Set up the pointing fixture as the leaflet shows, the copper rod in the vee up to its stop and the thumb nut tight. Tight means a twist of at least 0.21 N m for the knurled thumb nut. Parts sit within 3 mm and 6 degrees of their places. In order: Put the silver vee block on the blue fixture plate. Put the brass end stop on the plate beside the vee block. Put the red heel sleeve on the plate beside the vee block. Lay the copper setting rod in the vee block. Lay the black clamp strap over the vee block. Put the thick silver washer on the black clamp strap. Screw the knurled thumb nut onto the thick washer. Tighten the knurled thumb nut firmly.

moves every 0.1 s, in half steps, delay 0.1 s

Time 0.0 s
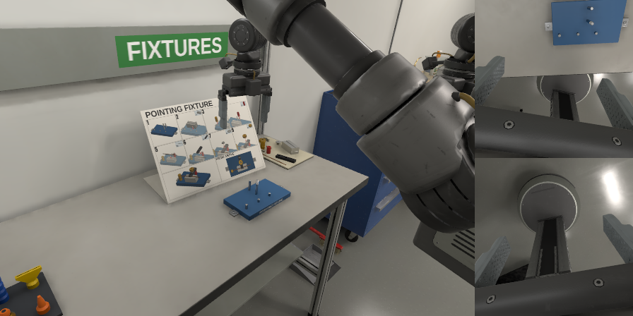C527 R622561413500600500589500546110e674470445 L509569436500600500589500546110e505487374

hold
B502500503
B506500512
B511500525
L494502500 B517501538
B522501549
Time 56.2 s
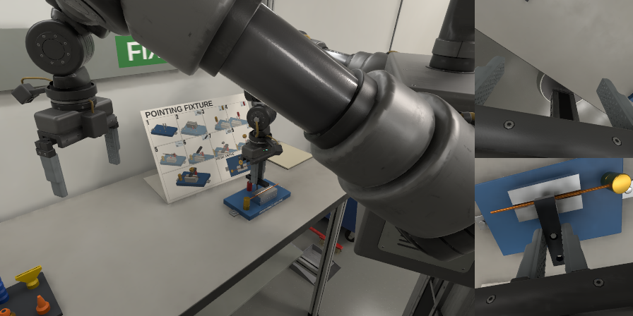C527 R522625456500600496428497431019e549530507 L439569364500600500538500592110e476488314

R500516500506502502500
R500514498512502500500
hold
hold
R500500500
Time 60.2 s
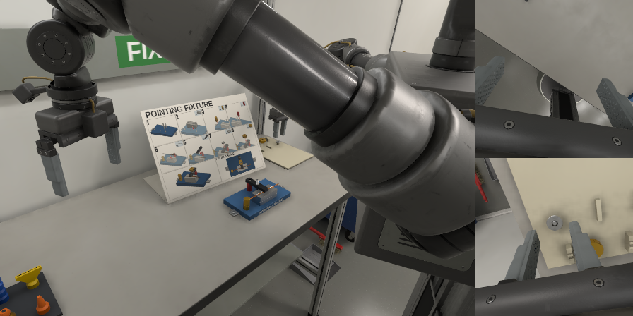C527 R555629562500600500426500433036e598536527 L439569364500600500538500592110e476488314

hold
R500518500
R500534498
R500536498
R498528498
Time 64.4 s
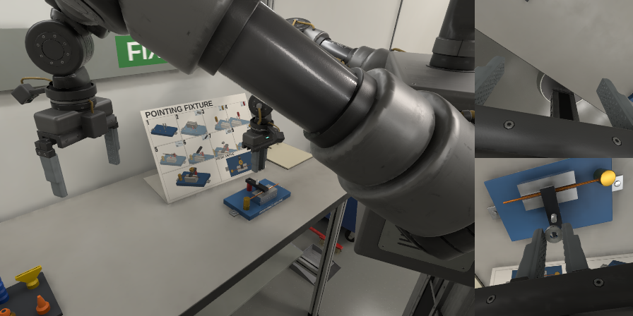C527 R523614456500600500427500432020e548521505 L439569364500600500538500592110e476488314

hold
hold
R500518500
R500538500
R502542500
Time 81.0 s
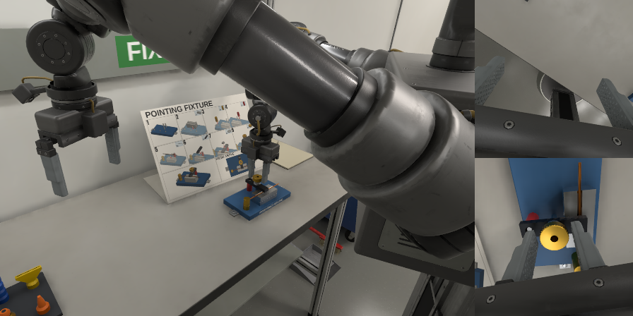C527 R523622456500600500584500446041e546524504 L439569364500600500538500592110e476488314

R502500500500380500500e500494500
R500500500500382500500
R500500500500382500500
R500500498500380500500e498492498
R500500500500388500500
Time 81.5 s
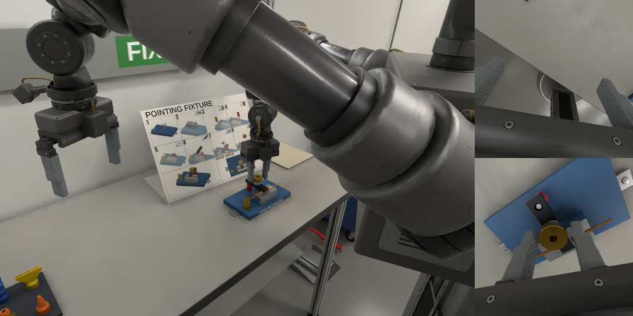C527 R523622456500600500586500552041e546523504 L439569364500600500538500592110e476488314

R500498500500430500500
R500500500500474500500
R500500500
hold
R500500500500502500460
hold
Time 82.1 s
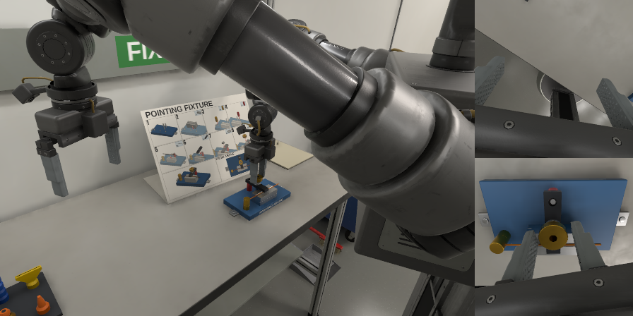C527 R523622456500600500556500583041e546522503 L439569364500600500538500592110e476488314

hold
hold
R502498502500508500500
R502500502500550500500
R502500502500594500500e502500502
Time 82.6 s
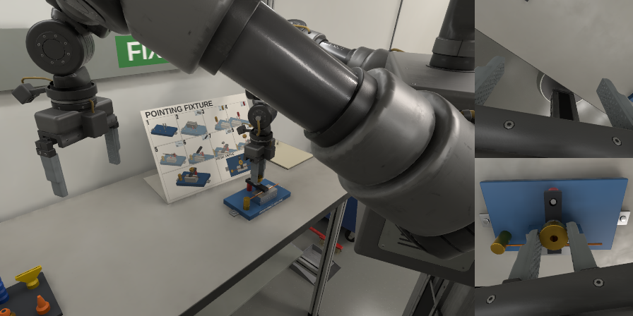C527 R523622456500600500558500581030e546522503 L439569364500600500538500592110e476488314

R502500500500616500500
R502500500500622498500
R502500500500620498500
R502500500500620500500e500500500
R500500500500620500500
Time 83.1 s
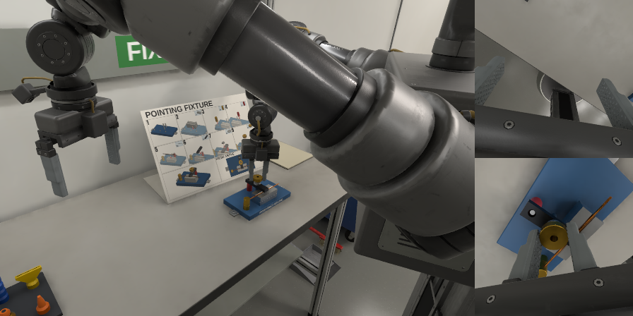C527 R523622456500600500600500494030e546524504 L439569364500600500538500592110e476488314

R500500500500622498500
R500500500500620500500
R500500500500620500500e502500504
R500500502500620500500
R500500502500622500500
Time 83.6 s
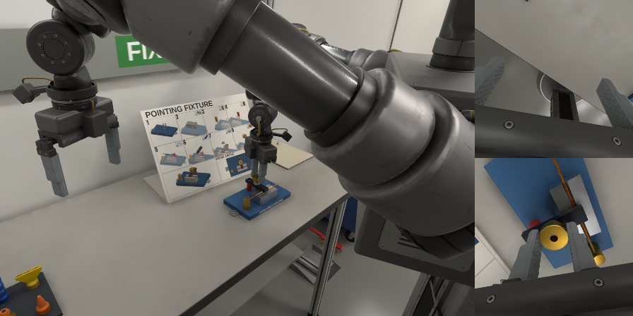C527 R523622456500600500539500408030e546525504 L439569364500600500538500592110e476488314

R500500502500622500500e500502500
R500500502500622500500
R500500502500622500500
R500500502500622500500
R500500502500620500500e500500500
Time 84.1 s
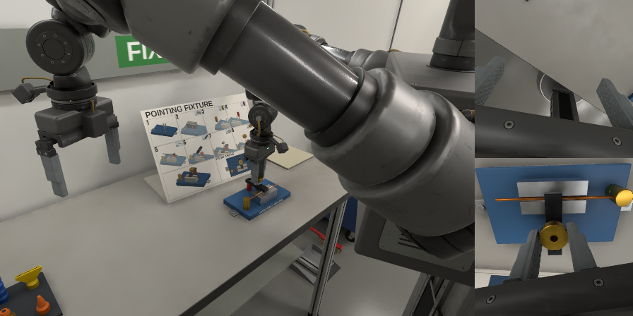C527 R523623456500600500434500425030e546526505 L439569364500600500538500592110e476488314

R500500502500620500500
R500500502500620500500
R500500502500622500500
R502500502500620500500e502500502
R502500502500620500500
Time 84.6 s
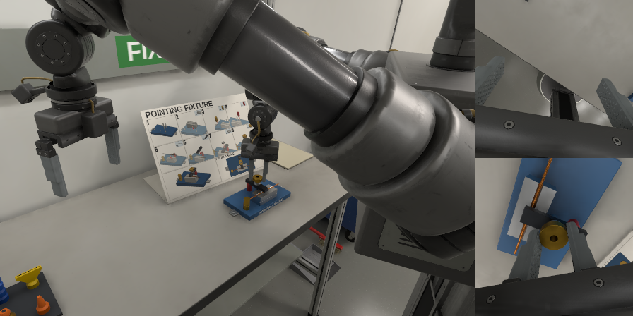C527 R523623456500600500404500527030e546527505 L439569364500600500538500592110e476488314

R502500502500620500500
R502500502500620498500e500502500
R502500502500620498500
R502500502500612500500
R502500502500572500500
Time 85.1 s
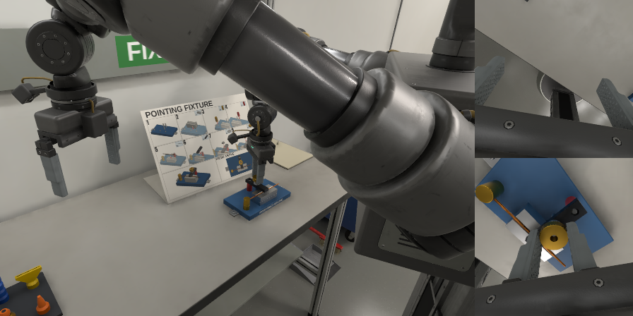C527 R523623456500600500482500598030e547528505 L439569364500600500538500592110e476488314

hold
hold
hold
R502500502500500500510
hold
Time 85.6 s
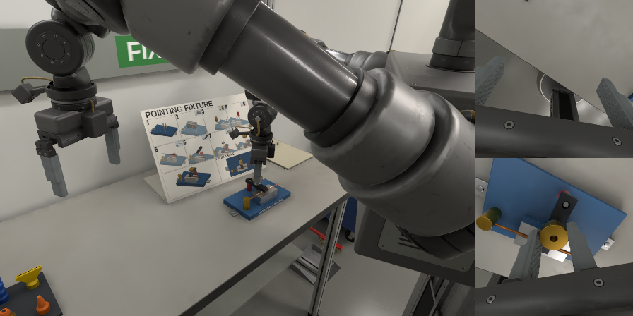C527 R523623456500600500514500599030e547529506 L439569364500600500538500592110e476488314

hold
hold
R500498498500472500500
R500498498500424500500e500492500
R500500500500392500500
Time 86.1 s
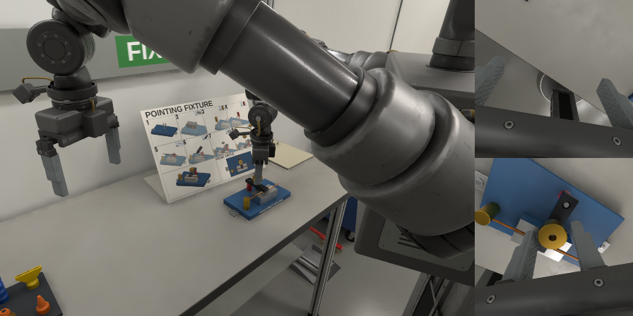C527 R523623456500600500499500600040e547529506 L439569364500600500538500592110e476488314

R500500500500380500500
R500500500500380500500e498492498
R500500500500380500500
R500500500500378500500
R500500500500380500500e498494498
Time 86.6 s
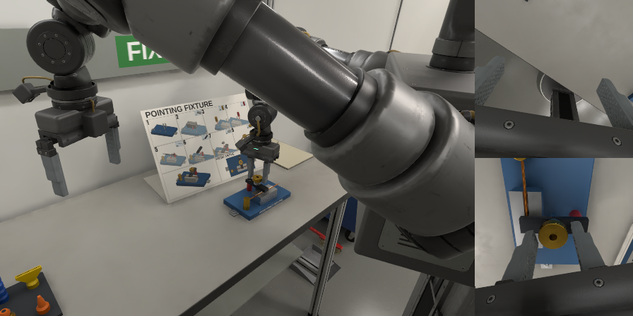C527 R523623456500600500411500545040e547527505 L439569364500600500538500592110e476488314

R500500500500378500500
R500498500500380502500
R502500500500380502500e500494498
R502500500500378500500
R500500500500380500500
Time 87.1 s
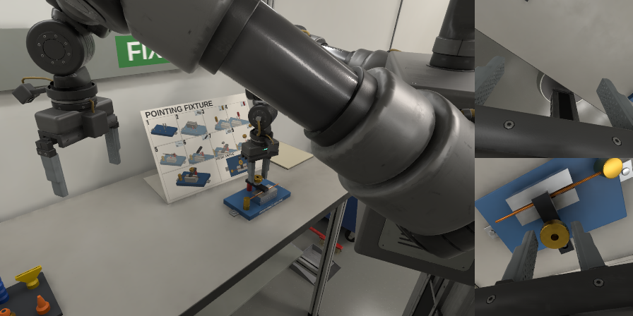C527 R523623456500600500421500438040e546526505 L439569364500600500538500592110e476488314

R500500500500382500500
R500500500500380500500e500492500
R500500500500380500500
R500498500500380500500
R500498498498380500500e502494502
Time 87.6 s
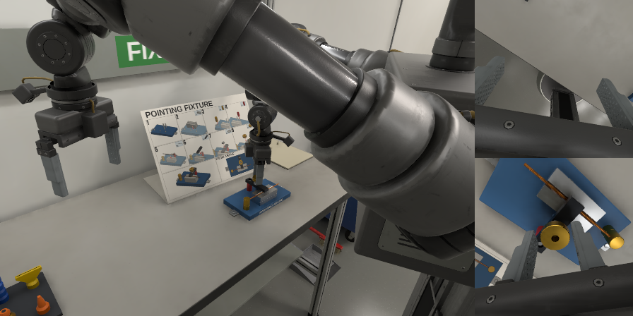C527 R523623456500600500521500402040e546525504 L439569364500600500538500592110e476488314

R500500500498380500500
R500500500500380502500
R502500500500380502500e498492496
R502500500500380500500
R500500500500378500500
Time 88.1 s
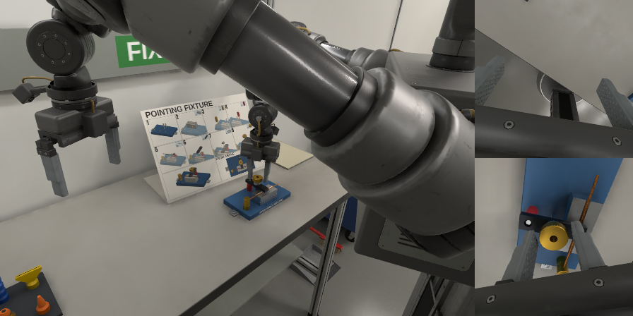C527 R523623456500600500597500476040e546524504 L439569364500600500538500592110e476488314

R500500500500378500500
R500498500500380500500e498492496
R500500500500380500500
R500500500500408500500
R500500500500454500500
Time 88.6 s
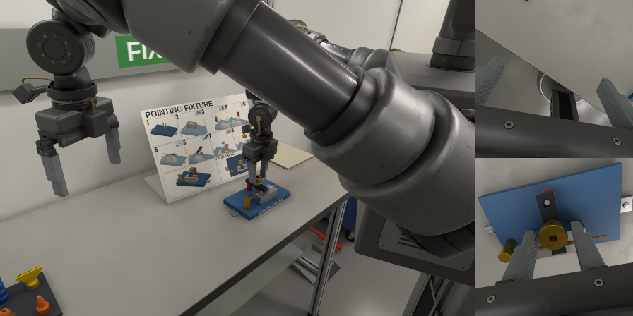C527 R523623456500600500566500575040e546522503 L439569364500600500538500592110e476488314

hold
hold
R500500500500500500460
hold
hold
hold
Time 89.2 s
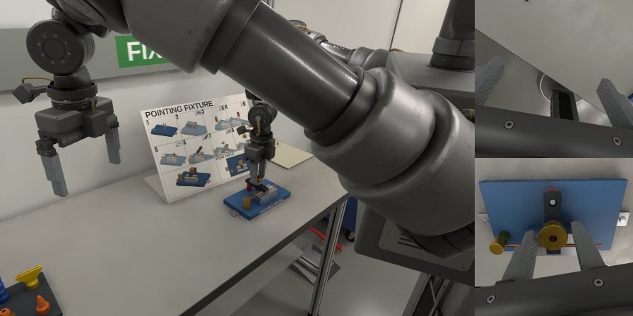C527 R523623456500600500557500582037e546522503 L439569364500600500538500592110e476488314

hold
hold
R502500502500508500500
R502500502500550500500
R502500502500594500500e500498498
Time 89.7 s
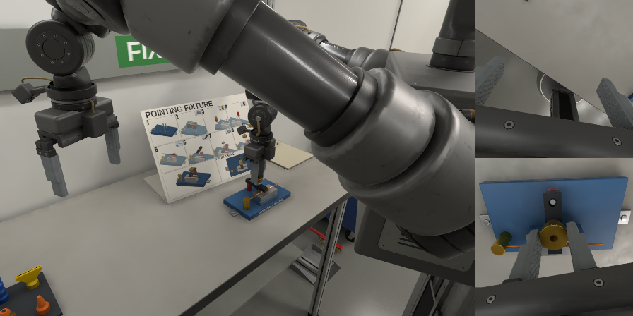C527 R523623456500600500562500578030e546523504 L439569364500600500538500592110e476488314

R502500502500616500500
R502500500500622498500
R502500500500620498500
R502500500500620500500e500502500
R502500500500622498500
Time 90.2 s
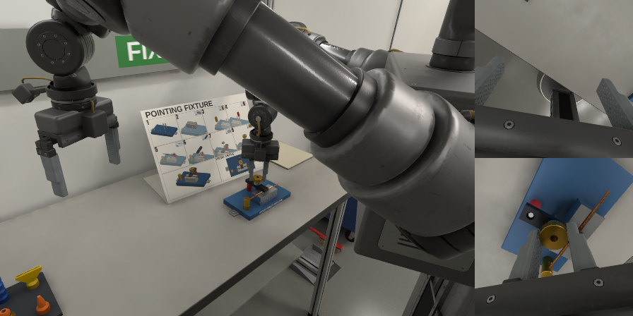C527 R523623456500600500599500483030e546524504 L439569364500600500538500592110e476488314

R500500500500620498500
R500500502500620500500
R500500502500620500500e500500500
R500500502500622498500
R500500502500620500500
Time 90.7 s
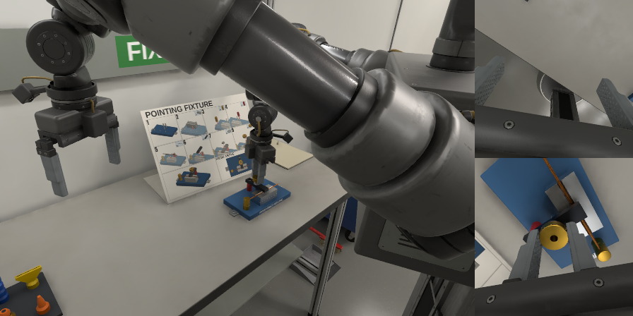C527 R523623456500600500528500404030e546525504 L439569364500600500538500592110e476488314

R500500502500620500500
R500500502500620500500e500500500
R500500502500620500500
R500500502500622500500
R500500502500622500500
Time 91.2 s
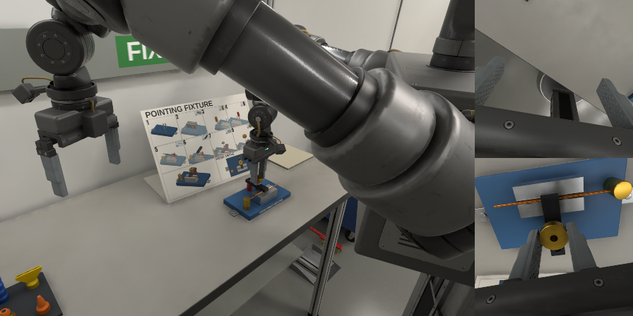C527 R523623456500600500426500433030e546526505 L439569364500600500538500592110e476488314

R500500502500620500500e502500502
R500500502500620500500
R502500502500620500500
R502500502500620500500e500502500
R502500502500622500500
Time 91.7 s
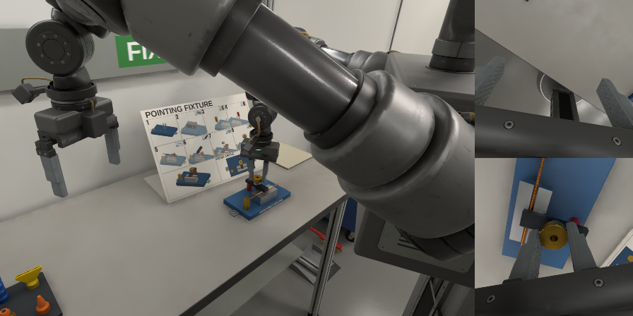C527 R523623456500600500407500538030e547527505 L439569364500600500538500592110e476488314

R502500502500622500500
R502500502500620498500
R502500502500618498500e500500500
R502500502500612500500
R502500502500570500500
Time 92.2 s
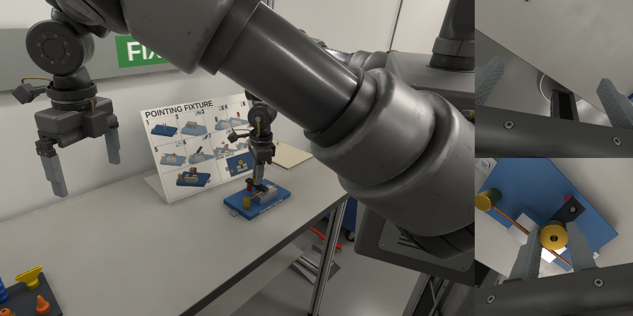C527 R523623456500600500493500600030e547528505 L439569364500600500538500592110e476488314

hold
R502500502500504500500
hold
hold
R502500502500500500511
hold
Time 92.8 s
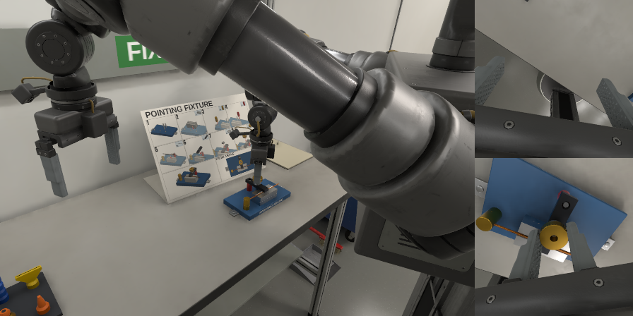C527 R523623456500600500514500599030e547529505 L439569364500600500538500592110e476488314

hold
hold
R500498500500490500500
R500498498500450500500
R500500498500406500500e498492498
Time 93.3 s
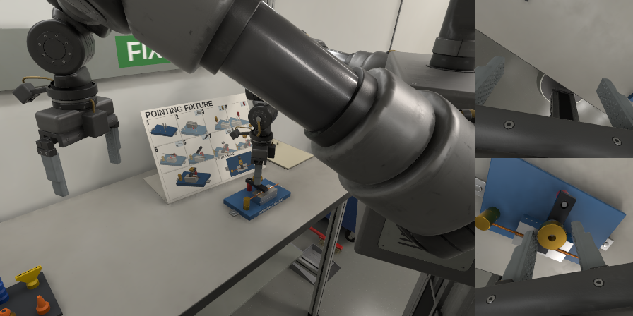C527 R523623456500600500512500599041e547529506 L439569364500600500538500592110e476488314

R500500500500384500500
R500500500500380500500
R500500500500380500500
R500500500500378500500e500494500
R500500500500378500500
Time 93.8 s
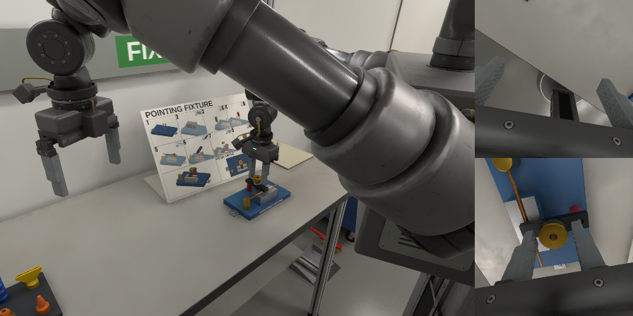C527 R523623456500600500423500564041e547528505 L439569364500600500538500592110e476488314

R500500500500380500500
R500498500500380500500e498492498
R502500500500380500500
R500500500500380502500
R500500500500378502500e500494498
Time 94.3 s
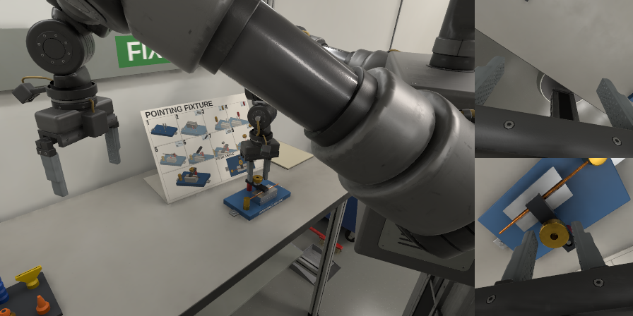C527 R523623456500600500409500458041e546526505 L439569364500600500538500592110e476488314

R500498500500380500500
R500498500500378500500
R500500500500380500500e500494500
R502502500500380500500
R500500500500380500500
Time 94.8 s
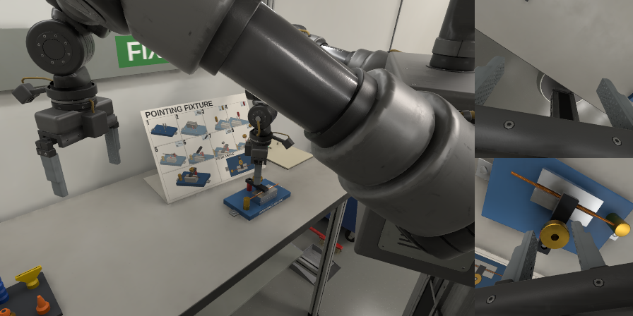C527 R523623456500600500498500400041e546525504 L439569364500600500538500592110e476488314

R500498500498380500500e500492496
R500500500498380500500
R500500500500382500500
R502500500500380500500
R500500500500378500500e498492498
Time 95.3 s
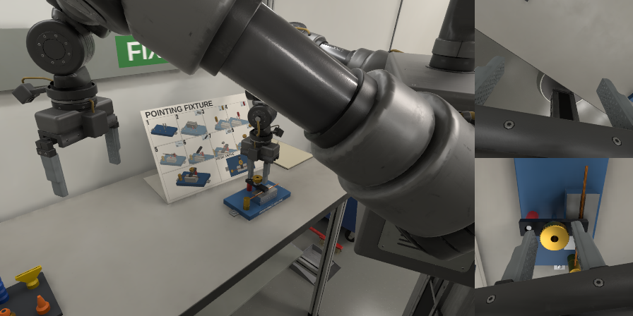C527 R523623456500600500589500455041e546524504 L439569364500600500538500592110e476488314

R500500500500380500500
R500498498500382500500
R502500498498378500500e502494502
R500500500498388500500
R500500502500430500500
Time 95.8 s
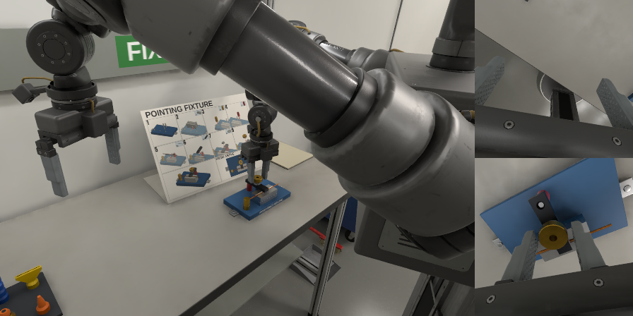C527 R523623456500600500579500561041e546523503 L439569364500600500538500592110e476488314

R500500500500476500500
hold
R500500500500500500500
hold
hold
R500498500500500500460
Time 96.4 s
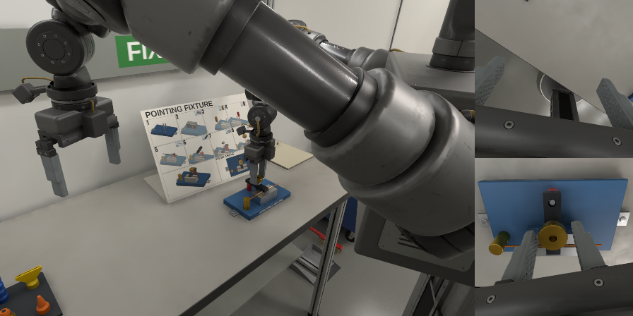C527 R523623456500600500557500582041e546522503 L439569364500600500538500592110e476488314

hold
hold
R502500502
R502500502502508500500
R502500502502550500500
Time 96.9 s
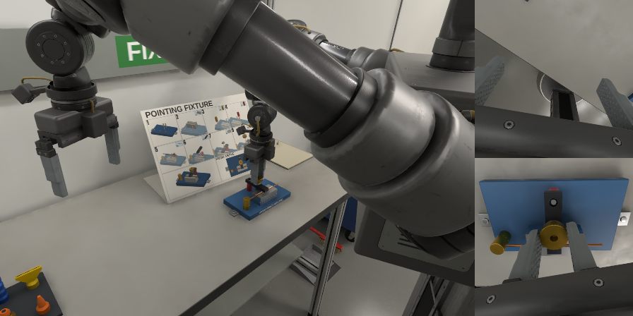C527 R523623456500600500557500582030e546522503 L439569364500600500538500592110e476488314

R502500502500594500500
R502500502500616500500e502502502
R502500500500622500500
R502500500500622498500
R502500500500620498500e498502498
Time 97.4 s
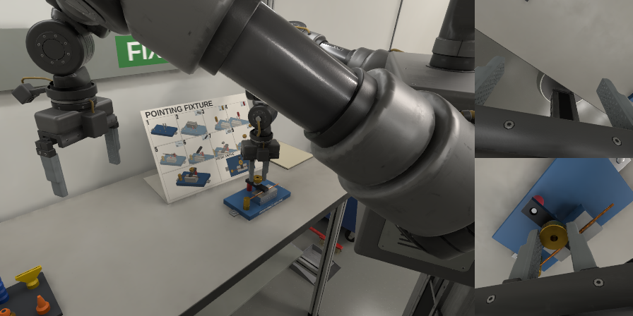C527 R523623456500600500600500505030e546523504 L439569364500600500538500592110e476488314

R502500500500620498500
R502500500500622498500
R500500500500620498500
R500500502500620498500e500500500
R500500502500622498500
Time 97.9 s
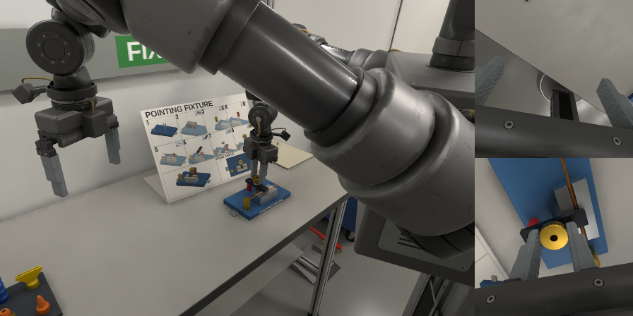C527 R523623456500600500549500413030e546525504 L439569364500600500538500592110e476488314

R500500502500622498500
R500500502500622500500e500504500
R500500502500622500500
R500500502500620500500
R500500502500620500500e502502502
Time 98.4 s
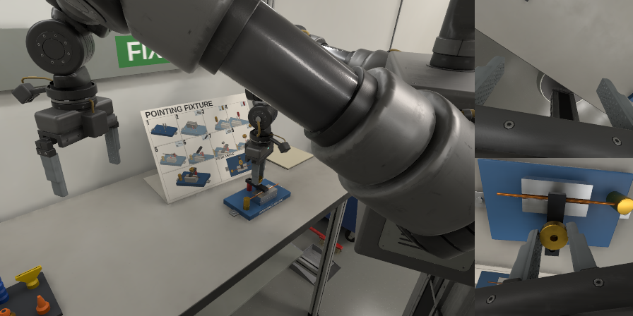C527 R523623456500600500443500418030e546526505 L439569364500600500538500592110e476488314

R500500502500622500500
R500500502500622500500
R500500502500622498500e502504504
R502500504500620498500
R502500504500622500500e500498498
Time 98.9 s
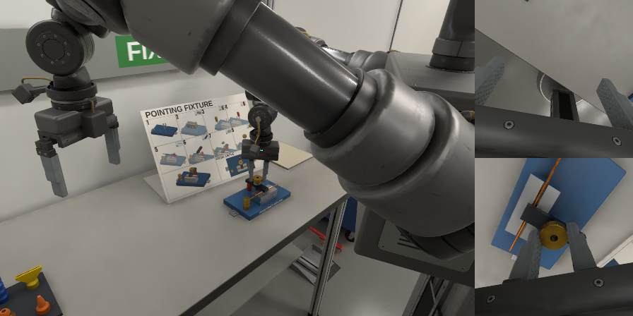C527 R523623456500600500401500517030e547527505 L439569364500600500538500592110e476488314

R502500504500618498500
R502500502500620498500
R502500502500620498500
R502500502500620498500
R502500502500612498500e500500500
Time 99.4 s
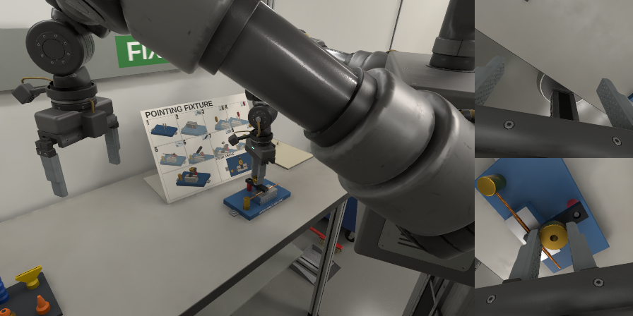C527 R523623456499600500471500596030e547528505 L439569364500600500538500592110e476488314

R502500502500572498500
R502500502500528498500
hold
hold
R502500502500498500511
hold
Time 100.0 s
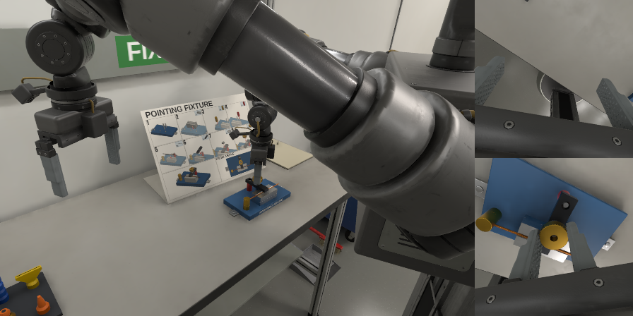C527 R523623456500600500515500599030e547529505 L439569364500600500538500592110e476488314

hold
hold
R500500498500492500500
R500500498500450500500
R500500500500404500500
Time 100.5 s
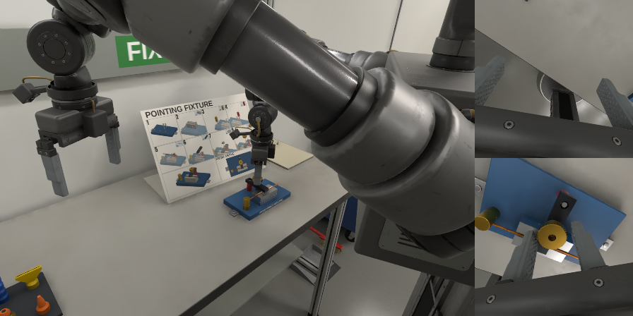C527 R523623456500600500512500599041e547529506 L439569364500600500538500592110e476488314

R500500500500384500500e500496500
R500500500500382500500
R500500500500380500500e498490498
R500498500500378500500
R500498500500378500500
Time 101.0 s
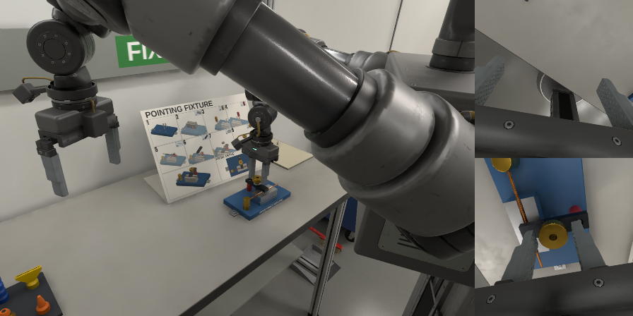C527 R523623456500600500423500564041e547528505 L439569364500600500538500592110e476488314

R502500500500382500500
R500500500500380502500e498494496
R500500500500378502500
R500500500500380500500
R500500500500380500500e498494496
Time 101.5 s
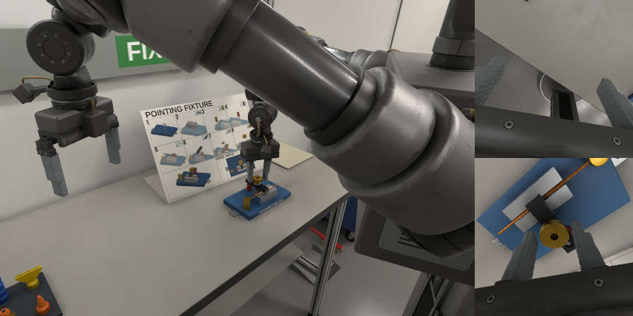C527 R523623456500600500410500457041e546527505 L439569364500600500538500592110e476488314

R500500500500380500500
R502498500500380500500
R502500500500378500500e500494500
R500500500500380500500
R500500500500380500500
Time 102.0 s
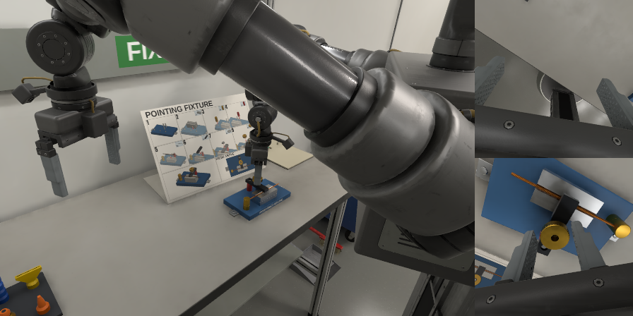C527 R523623456500600500499500400041e546525504 L439569364500600500538500592110e476488314

R500500500498382500500e502496500
R500500500498380500500
R500498500500378502500
R500498500500378502500e498492496
R500500500500380500500
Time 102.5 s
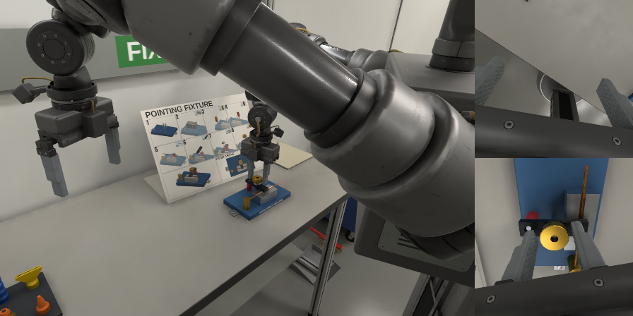C527 R523623456500600500589500455041e546524504 L439569364500600500538500592110e476488314

R500500500500382500500
R500500498500380500500
R500500500500380500500e498492496
R500500500500388500500
R502500500500428500500
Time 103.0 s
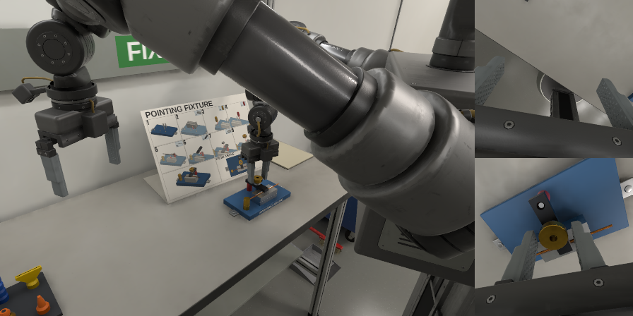C527 R523623456500600500580500560041e546523503 L439569364500600500538500592110e476488314

hold
R500500500500496500500
hold
hold
R500500500500502500460
